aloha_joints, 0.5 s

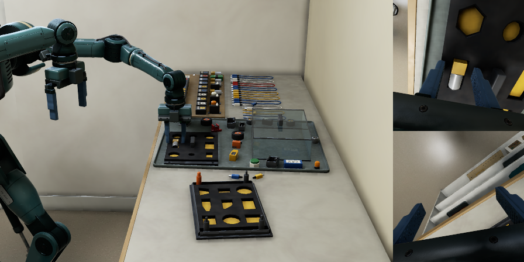R joints 111 22 -92 87 -71 97 -114, 465 -64 269, 0 0 -100, 0 100 0, 110. L joints 83 49 -96 68 90 -78 -47, 552 373 35, 1 -1 -100, 91 41 1, 42. Torso joints 355. Base. Camera 1416 -1189 772, -42 83 -37, 89 45 0
[1.455, 0.861, -1.669, 1.189, 1.573, -1.358, -0.816, 0.38, 1.939, 0.386, -1.611, 1.518, -1.234, 1.687, -1.997, 1.00, 0.355, 0.000, 0.000, 0.000]

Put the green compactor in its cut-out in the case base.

[1.521, 1.018, -1.669, 1.208, 1.595, -1.423, -1.076, 0.38, 1.941, 0.386, -1.610, 1.517, -1.233, 1.688, -1.997, 1.00, 0.354, 0.000, 0.000, 0.000]
